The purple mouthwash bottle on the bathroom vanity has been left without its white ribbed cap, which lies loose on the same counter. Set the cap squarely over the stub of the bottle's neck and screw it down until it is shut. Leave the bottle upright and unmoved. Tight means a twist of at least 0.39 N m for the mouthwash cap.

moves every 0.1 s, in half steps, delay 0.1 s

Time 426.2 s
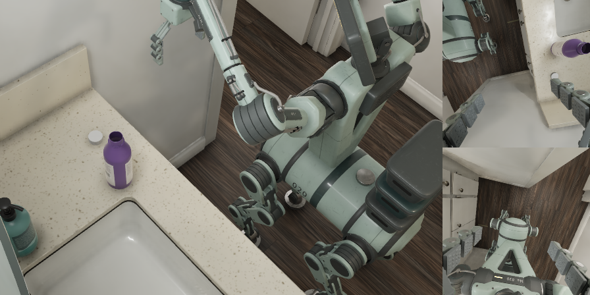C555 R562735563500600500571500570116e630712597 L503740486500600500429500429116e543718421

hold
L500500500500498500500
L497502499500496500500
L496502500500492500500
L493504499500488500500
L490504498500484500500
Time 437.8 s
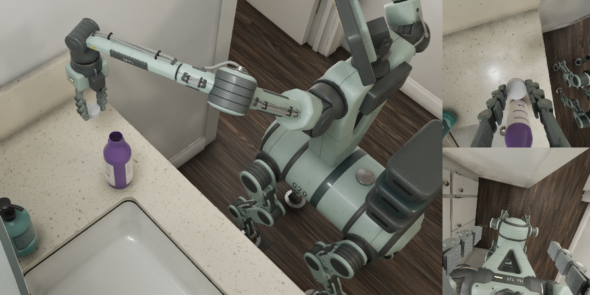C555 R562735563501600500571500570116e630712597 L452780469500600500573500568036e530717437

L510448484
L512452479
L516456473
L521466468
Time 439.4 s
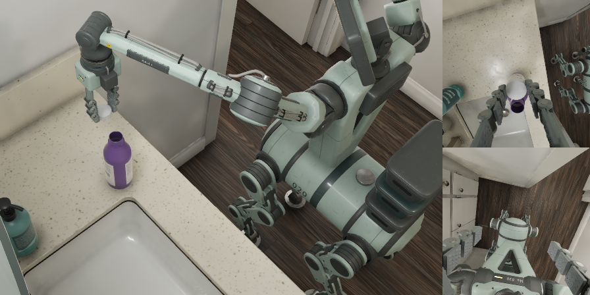C555 R562735563500600500571500570116e630712597 L462762454500600500573500568036e541714428

L511500482
L513500481
L513500481
L512500479
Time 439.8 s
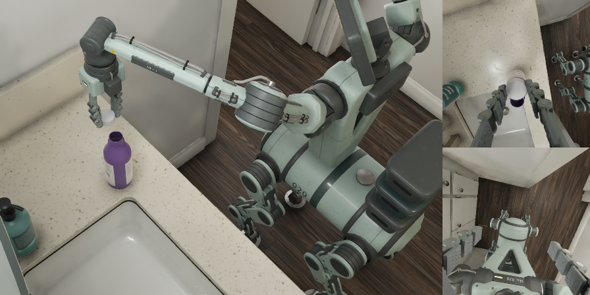C555 R562735563501600500571500570116e630712597 L464762450500600500573500568036e544714425

L514500478
L514502478
L513502481
L511506482
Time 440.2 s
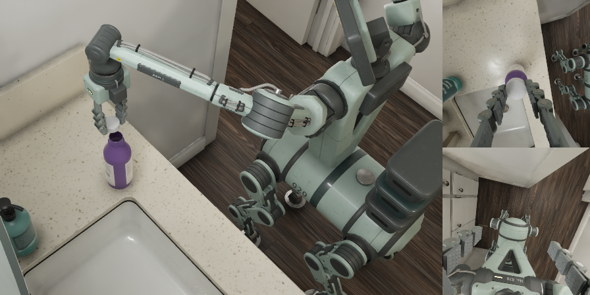C555 R562735563501600500571500570116e630712597 L467762446500600500573500568036e547715421

L510510484
L506510489
L502508495
L502506499
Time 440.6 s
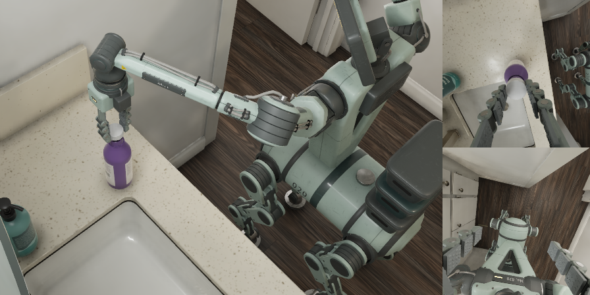C555 R562735563500600500571500570116e630712597 L469764442500600500573500568036e550716418

hold
hold
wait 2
L500502500
L500504500
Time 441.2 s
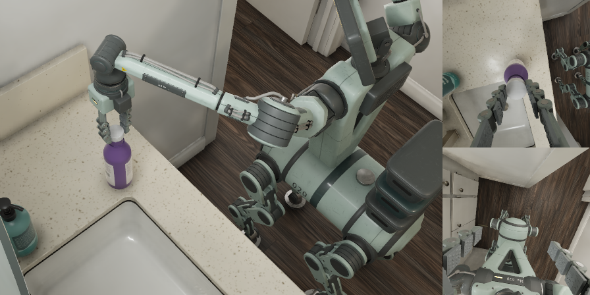C555 R562735563500600500571500570116e630712597 L470765442500600500573500568036e550716418

L500504500
L499504498
hold
L500504500
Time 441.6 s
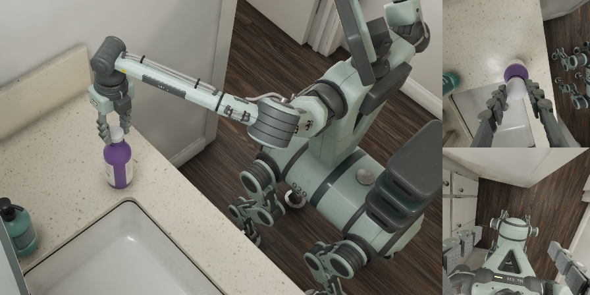C555 R562735563500600500571500570116e630712597 L470766442500600500573500568036e550716418

hold
L500504500
hold
L500502500
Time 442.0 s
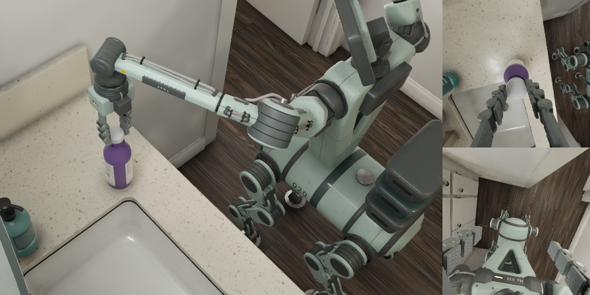C555 R562735563500600500571500570116e630712597 L470766442501600500573500568036e550717417

L500502500
L500504500
L498504501
L499504503
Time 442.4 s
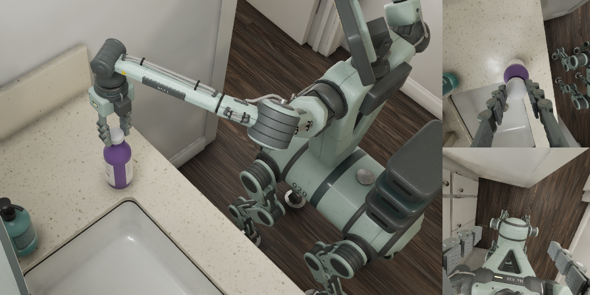C555 R562735563500600500571500570116e630712597 L470767442500600500573500568036e550717417

L501504502
hold
L500502500
L500504500
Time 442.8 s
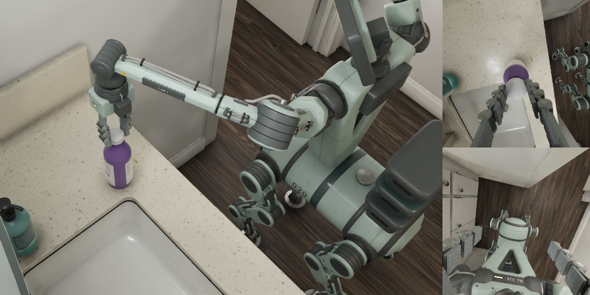C555 R562735563500600500571500570116e630712597 L470768442500600500573500568036e550717417

hold
L500502500
L500504500
hold
